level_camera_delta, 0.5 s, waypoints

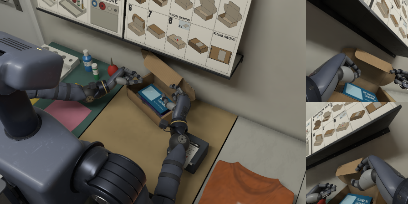R 39 967 880, -49 19 85, 68 -54 51, 17, tips 15 24 125, 15 69 125, 6 43 74, -10 40 66, -21 39 59. L -75 1008 984, 97 18 -16, -23 47 -85, 0, tips 12 -43 124, 17 -50 125, 7 -45 63, -10 -43 56, -22 -42 51. Base. Camera 1135, -2 76 65, 100 2 0

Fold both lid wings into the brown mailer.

R502503501499500501501t500500500i499500500m500500500r500500500l500500500 L496501501502502501500t505479491i503519491m500501501r500500500l501501500 B500500500
